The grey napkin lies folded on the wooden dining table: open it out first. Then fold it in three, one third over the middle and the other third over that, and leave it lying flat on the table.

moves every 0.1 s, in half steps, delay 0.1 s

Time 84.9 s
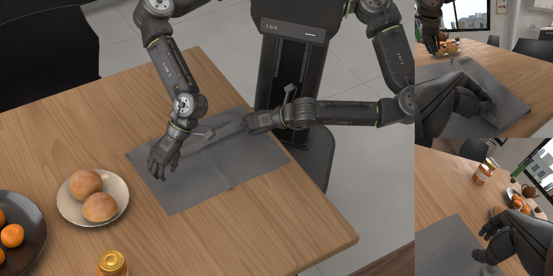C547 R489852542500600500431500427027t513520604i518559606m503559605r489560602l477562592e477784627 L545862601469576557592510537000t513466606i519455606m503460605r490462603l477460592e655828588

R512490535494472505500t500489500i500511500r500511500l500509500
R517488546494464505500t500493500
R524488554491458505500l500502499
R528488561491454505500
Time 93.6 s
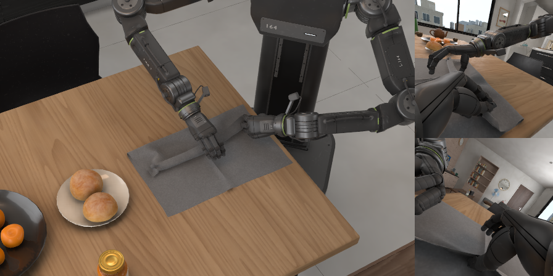C547 R522862572538588471540456420052t513507604i518572606m503571605r489573602l477574591e458809662 L545860601464559573592510537000t513466606i519455606m503460605r490462603l477460592e655834591

R497498511t500507500i500495500m500494500r500494500l500492500e508552530
R487496522500498500500t500512500i500489500m500488500r500488500l500487500e501526534
R477494534500498503500t500512500i500489500m500488500r500488500l500487500e492500542
R469492544498498504500t500511500i500488500m500488500r500488500l500488500
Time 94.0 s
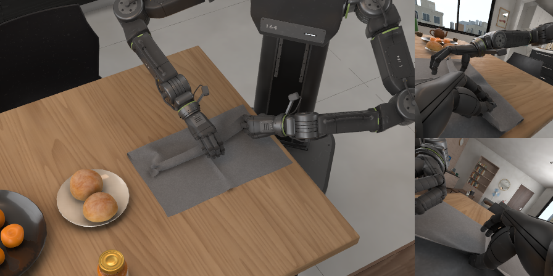C547 R521862574538588471541456420036t513515605i518564606m503563605r489564602l477564591e458817669 L545860601464559573592510537000t513466606i519455606m503460605r490462603l477460592e655834591

R466488549501500507500t500510500i500493500m500495500r500494500l500495500
R467486551505502512500t500503500i500493500m500495500r500494500l500496500
R470484548508502515500t500503500r500496500
R475486541510502518500t500502499i500496499r500493500l500494500
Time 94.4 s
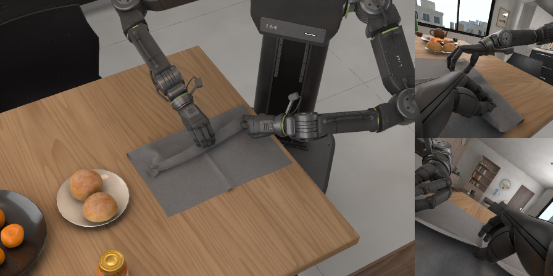C547 R516860580535589471542458420018t513524605i518555606m503555605r489556602l477556592e457813675 L545860601464559573592510537000t513466606i519455606m503460605r490462603l477460592e655834592

R478488530512502519500t500508498i500495498m501497499r500493500l500494500
R483492520513502521500t500501500i500498500m500499500r500498500l500498500
R489498512513500521500t500504499i500497499m500499499r500497500l500497500
R491504505513500521500t500498501i500502501m500501500r500504500l500504500
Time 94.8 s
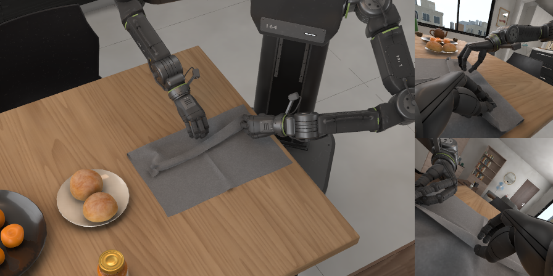C547 R511859586524594477545468417010t513528604i518550605m503552605r489549602l476551592e455809679 L545860601464559573592510537000t513466606i519455606m503460605r490462603l477460592e655834592

R494508502513500521500
R497510503513500521500
R499514501513500518500
R500518500513500515500
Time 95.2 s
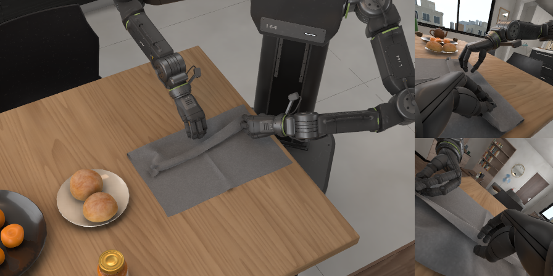C547 R510860587515598483548478415012t513527604i518552605m503552605r489552602l476554592e455809677 L545860601464559573592510537000t513466606i519455606m503460605r490462603l477460592e655834592

R502520496512502513500
R503522495511502512500
R503520495508500509500
R503516497507500507500
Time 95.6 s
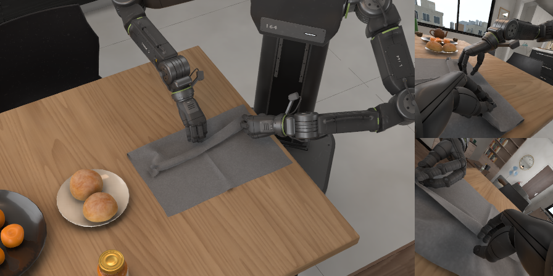C547 R509863586507599490549488413012t513527604i518552606m503552605r489552603l476554592e456811673 L545860601464559573592510537000t513466606i519455606m503460605r490462603l477460592e655834591

R501510499
hold
hold
Rt499499500
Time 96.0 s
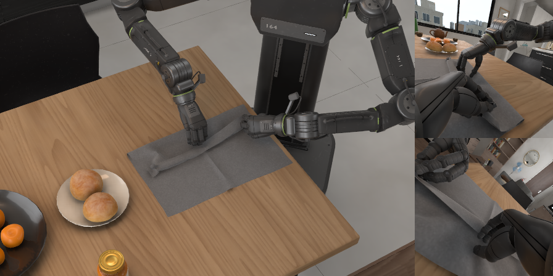C547 R509865586504600493549492413012t513527604i518552606m503552605r489552603l476554592e457812671 L545860601464559573592511537000t513466606i519455606m503460605r490462603l477460592e655834591

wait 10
R504502499503500500500t498495501i500505500m500504501r500504500l500504500 L504500499
R504502496504500502500t498487500i500510500m500510500r500508500l500510500 L504500496
R506504495505500503500t498480500i500515500m500513500r500513500l501512500 L506500495
R505504493505500503500t499473499i500517500m500516500r500516500l500516500
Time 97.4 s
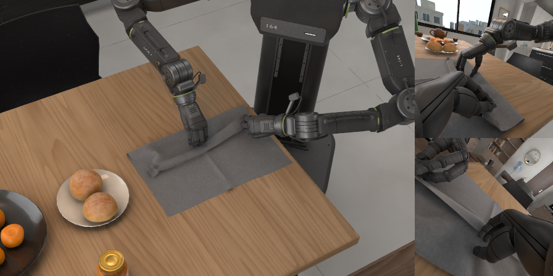C547 R510865585503600495549494413024t512522604i518559606m503559605r489558603l476561592e457813670 L545860600464559573592511537000t513466606i519455606m503460605r490462603l477460592e655834592

R505504493t500469497i500517500m500516501r500519500l501514499 L504498496
R506504495t501471496i500513500m500514500l500511498 L504498496
R506504495t501480495r500508499 L505498493
R506502495t501491497r500503499l500504498
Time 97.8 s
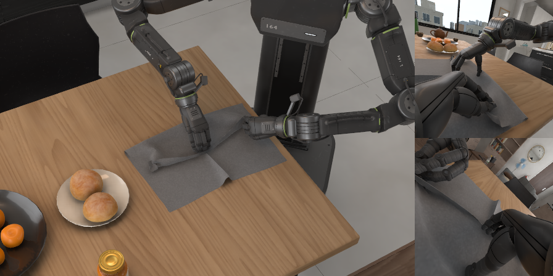C547 R510866584502600497549496413071t512492603i518577606m503575606r489577603l477577591e457813668 L545860599464559573592510537000t513466606i519455606m503460605r490462603l477460592e655834592

R506500495t501507503m500500499r500500499l500501500 L506500495
R505500493t501517505i500498500m500497500r500494500l500496501 L506500495
R505500493t500521505i500496500m500496500 L506500495
R506500492t500520503i500495500 L504498496
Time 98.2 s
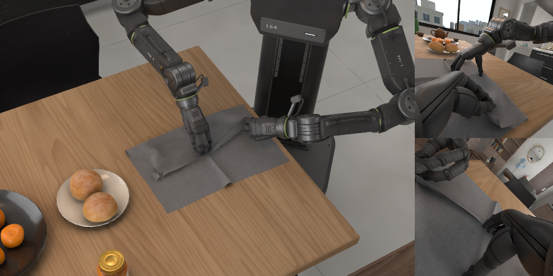C547 R511866583502600497549496413077t513489603i518579606m503578605r489578602l477579590e458814667 L546860598464559573592510537000t513466606i519455606m503460605r490462603l477460592e656834592

R506502492m500497500l500499501 L503498495
R506502492t501509501r500498500l500498501 L505498493
R505504493t501505500r500497500 L505500493
R506504495t501502500i500501500l500497500 L506500495
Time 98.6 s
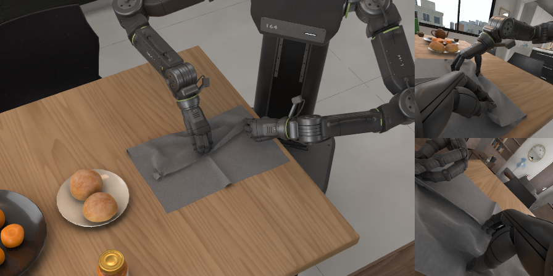C547 R512865582501600497549497413059t512502605i518574606m503574605r489573602l477575592e458814665 L547860597464559573592511537000t513466606i519455606m503460605r490462603l477460592e656834592

R507504493t501501500 L504500496
R507504493r500499500 L504500496
R507502493t501502500i500501500 L505500493
R505502493t501502500
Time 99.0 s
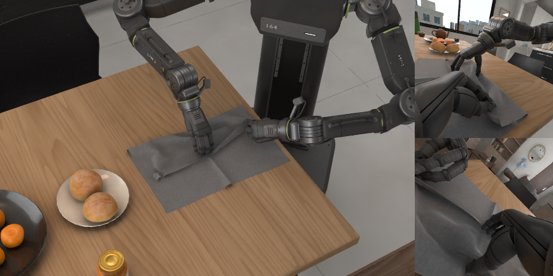C547 R512865581502600497549497413062t512499605i518575606m503573605r489571602l477572592e459815663 L547860596464559573592511537000t513466606i519455606m503460605r490462603l477460592e656834592

L504498496
hold
Rt501503500i500501499
hold
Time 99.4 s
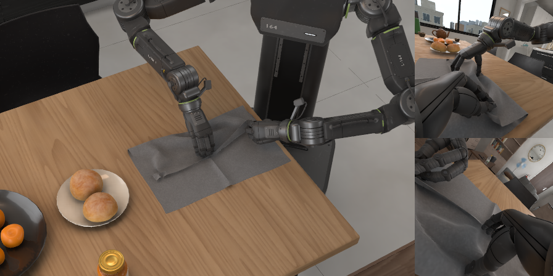C547 R513866580502600497549497413064t512498604i518576605m503573605r489571602l477572592e459815663 L548860595464559573592510537000t513466606i519455606m503460605r490462603l477460592e656834592

Ri500501500r500499500l500499500
Ri500499500m500499500r500498500l500498500
Rt500503500 L503498497t500486495i498509497m500503499r500498500l499498500
L507498493500500503500t500497498i499500499m500495500r500494500l498492501
Rm500499500 L515496484500498503500t500509499i499491499m500484501r499486500l499486501
Rt500503500r500499500l500499500 L524492476499496501500t500513499i500487499m501487500r500485500l501483500
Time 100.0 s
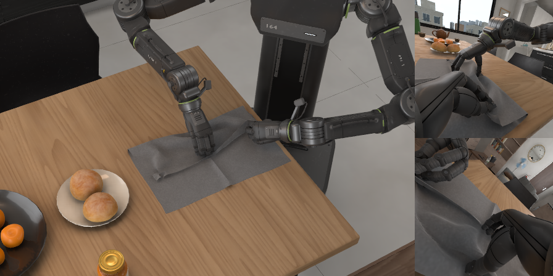C547 R513866580502600497549497413061t512500604i518575605m503573605r489569602l477570592e459815663 L548860595464558573592511537000t513466605i518455606m503457605r490458602l475455593e657834592

Ri500499500m500499500 L533486465493494498500t500514499m501489499r500490500
Rm500499500r500499500 L541480456488494492500t500508500m500494499r500492500l501495499
Rr500499500l500499500 L542476451481492488500t500503500l500497499
Rt500503500i500499500m500499500 L540478451474490483500
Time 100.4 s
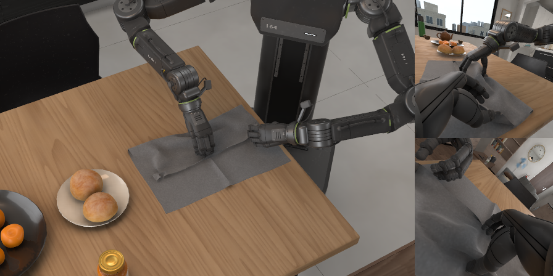C547 R513866580502600497549497413059t512501604i518574605m503572605r489568602l477569592e459815663 L553858589463562569591511539024t513479604i518442605m503443605r489444602l477442592e661830592

Rm500499500r500499500 L535482455469490480500e527442482
Rr500499500 L529484461467490478500
R501502501i500499500m500498500r500498500l500499500 L526488466466490477500
L523488472464492478500
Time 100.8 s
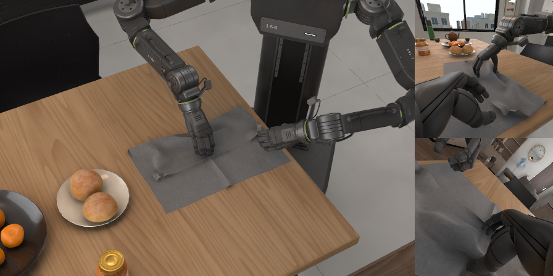C547 R513866580502600497549497413057t512502604i518574605m503571605r489567602l477568592e459815663 L558856582466574558590508542025t513480604i518442605m503442605r489442602l477440592e665824590

Rt501503500i500499500 L518490476464492478500
Ri500499500l500499500 L515492481464494478500
Rm500499500r500499500 L511494485464494478500
Ri500499500l500499500 L509494489464494478500
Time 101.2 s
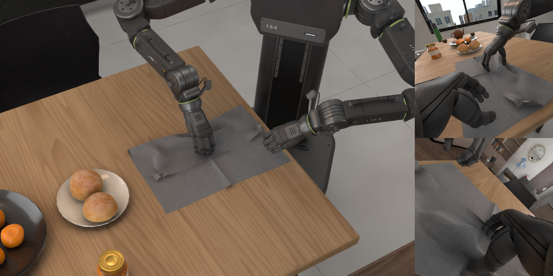C547 R513866580502600497549497413055t512503604i518573605m503569605r489566602l477567592e459815663 L562855577474588541589506545025t513480604i518442605m503442605r489442602l477440592e667817588

Rt500503500i500499500l500499500 L505494493464494478500
Rm500499500r500499500 L503494497467494481500
Ri500499500 L501496499471496483500
Ri500499500m500499500r500499500l500499500 L500498500477498486500
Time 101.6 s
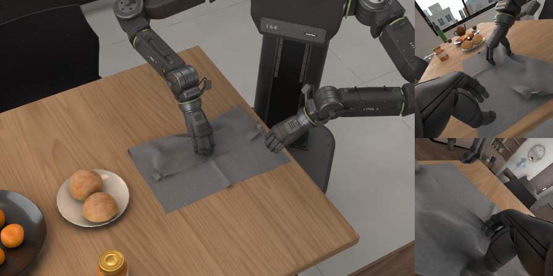C547 R513866580502600497549497413053t512504604i518572605m504568605r489565602l477566592e459815663 L563854575484596522588504547025t513480604i518442605m503442605r489442602l477440592e665813586

Rt501503501 L501498501482498489500
Ri500499500m500499500r500499500 L500498503
hold
hold
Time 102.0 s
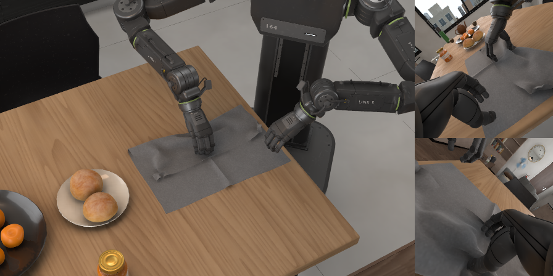C547 R513865580502600497549497413052t512504604i518571605m504567605r489564602l476566592e459815663 L563854575490599511588503548025t513480604i518442605m503442605r489442602l477440592e664812585

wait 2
R500504503t500502500i500501500m500501500r500502500l500501500
R498504504t500497501i500506501m500508501r500510501l501506500
R498504507t501491500i500513500m500516500r500517501l500514498
R495504510t501489500i500510501m500516500r500517500l500516497
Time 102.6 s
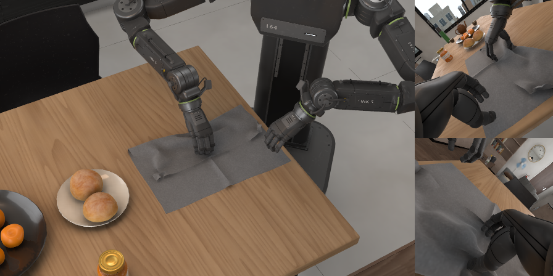C547 R513865580502600497549497413054t512504605i518572605m504569606r489567603l477568592e459815663 L563854575490599511588503548025t513480604i518442605m503442605r489442602l477440592e663812585

R494504511t501490498i500508499r500513499
R495504512t501493499
R495502512t501495499l500503499
R495502512
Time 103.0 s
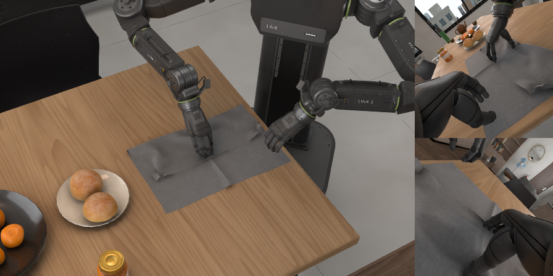C547 R512866581502600497549497413079t512492604i518582606m503585606r489585603l476583588e458815665 L563854574490599511588503548025t513480604i518442605m503442605r489442602l477440592e663812585

R497502511
R497502508499500499500t500501500
R498502507
Rt500502501
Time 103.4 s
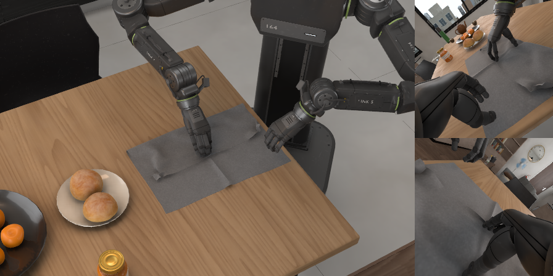C547 R511866583502600497549496413080t513491604i517582606m503585606r489586602l477584588e458814666 L563854575490599511588503548025t513480604i518442605m503442605r489442602l477440592e663812585

hold
Rt500502501
hold
hold
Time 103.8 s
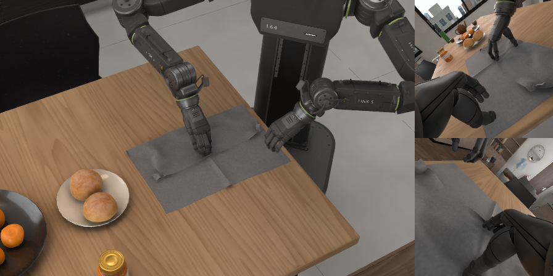C547 R511866583502600497549497413078t512492604i517582606m503585606r489586602l477584588e458814666 L563854574490599511588503548025t513480604i518442605m503442605r489442602l477440592e663812585

R500484500t500507501i500500499m500495500r500495500l500495502 L501500499
R499464496497502500500t500512501i500494499m500490500r500490500l500490504 L503500497497500500500
R494448481497510500500t500512500m500489500r500489500l500489503 L506500495496502498500
R489446467500522500500t500509499i500496498m500488499r500489500l500488501 L507500493
R484454452500532500500t500508499i500494499m500488500r500489500l500491499e506492465 L507502493497502497500
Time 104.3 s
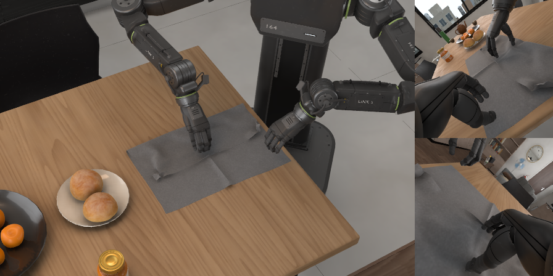C547 R511862582502600496548496412060t513503605i517576606m503576606r489577602l477573592e458813666 L564854574491599510588504548025t513480604i518442605m503442605r489442602l477440592e664812585

R482466444500542500500t500511500i500489500m500488500r500489500 L507504493497502497500
R480478438501546501500t500511500i500488500m500490500r500489500l500500499 L507504493496504496500
R481486437501548501500t500509500i500488500m500495500r500494500l500497500 L507504493
R481492437501548501500t500503500i500495500m500497500r500496500 L506504495496504496500
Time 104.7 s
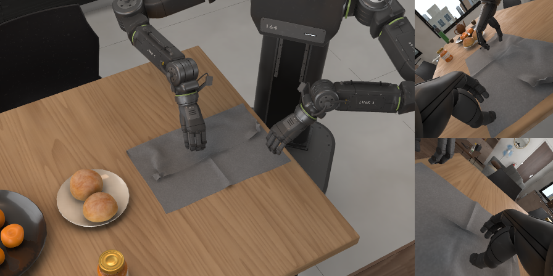C547 R507855572501600497526497404033t513516605i517564605m504560605r489561603l477564592e460813658 L565855572493599508589503546025t513480604i518442605m503442605r489442602l477440592e664812585

R481494437501548501500t500499500i500499500m500499500 L506504495
R481496437501548501500t500504499i500498499m500497499 L506504495496504496500
R482498438501548501500t500502500i500498500m500499500 L506504495
R482498438501548501500t500503500i500498500 L506504495497504497500
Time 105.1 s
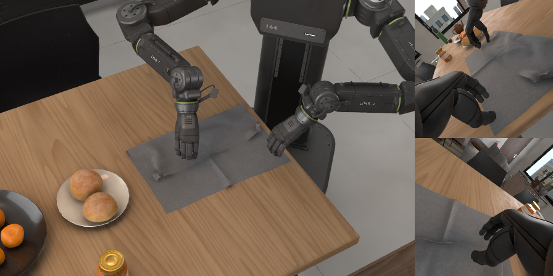C547 R504855563500600498503498400028t513518604i517560605m504558605r489559603l477561592e463815651 L566855571495600507589502545025t513480604i518442605m503442605r489442602l477440592e664811585

R482498438501548501500t501506499i500496500m500499500 L506504495496504498500
R482498438501548501500t500499500i501500500m500501500e541500434 L505504493495504497500
R484498437500548500500t500498500i500501500m500501500e541490434 L505504493
R484500437500548500500e541480434 L504504496497502497500
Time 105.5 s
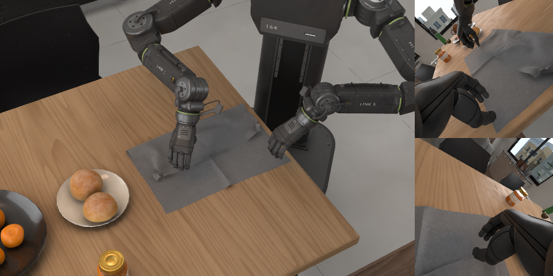C547 R501855553500600500477500403021t513523604i518556605m504558605r489559603l477561592e468816642 L566856570496600505590501543025t513480604i518442605m503442605r489442602l477440592e664811585

R484500437500548500500e543474435 L504506496497502497500
R484504437501548501500e551472431 L506506495497504497500
R484508437501548501500e556472431 L506508495496504498500
R485514438500546503500e562474431 L506510495496504498500
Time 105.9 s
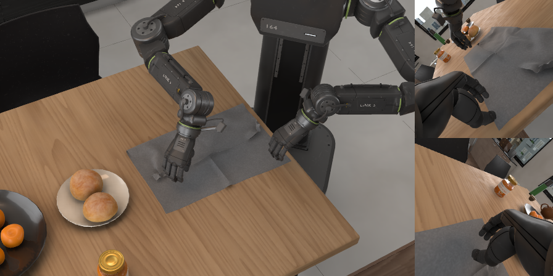C547 R499855543501600501452501412025t513520604i517558605m504559605r489559603l477561592e475813631 L567857569498600503591500541025t513480604i518442605m503442605r489442602l477440592e664811585

R486516443499544501500e563472436 L506510495497504497500
R490516450499540501500e564478443 L504508496497504497500
R491516457499534501500e562488453 L503508497
R492512467499526501500e553494463
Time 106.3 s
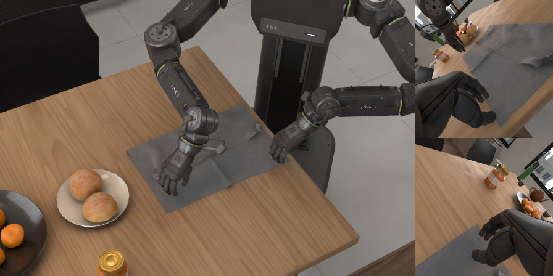C547 R496858532501600501430502428025t513520604i517558605m504559605r489559603l477561592e487808620 L568859567500600501592500539025t513480604i518442605m503442605r489442602l477440592e664811585

R494510476499520501500 L503504500499502499500
R495506486
hold
L500500500
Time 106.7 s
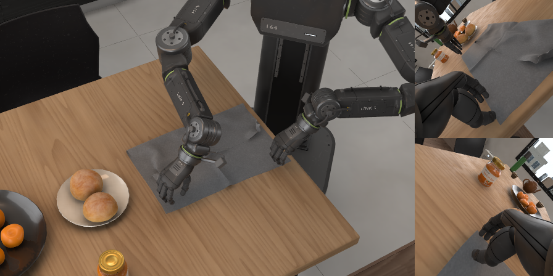C547 R495860528501600501423501436025t513520604i517558605m504559605r489559603l477561592e492807616 L568860567501600501592499538025t513480604i518442605m503442605r489442602l477440592e664811585

hold
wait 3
L500498503
L498498504
hold
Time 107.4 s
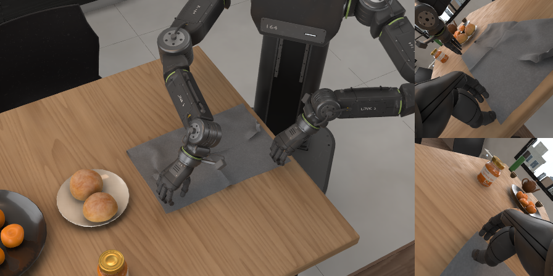C547 R495860527501600501423501436025t513520604i517558605m504559605r489559603l477561592e492808616 L568860567501600501592499538025t513480604i518442605m503442605r489442602l477440592e664812585

hold
hold
R500504500499502501500 L501504501500496500500
R499510496499506501500 L501510499499492501500
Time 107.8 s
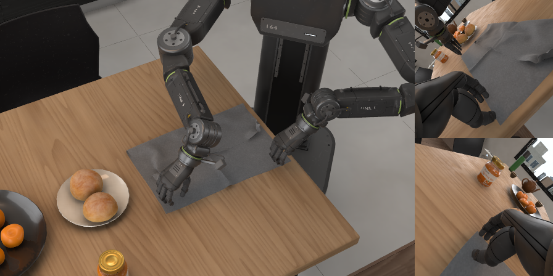C547 R495860527501600501423501436025t513520604i517558605m504559605r489559603l477561592e492808616 L568860567501600501592499538025t513480604i518442605m503442605r489442602l477440592e664812585

R498518491499508501500 L503516497499490501500
R498522489 L503520497499490501500
R498524491499506501500 L503522500500492500500
R498522494 L501522501
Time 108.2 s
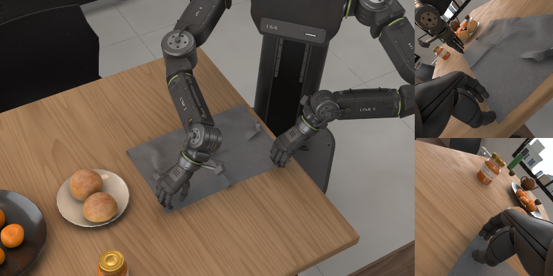C547 R495863525500600500421500439025t513520604i517558605m504559605r489559603l477561592e496809614 L569863567500600500590500543025t513480604i518442605m503442605r489442602l477440592e664814586

R499518499 L501518501500496500500
R499512501 L501512501
hold
hold
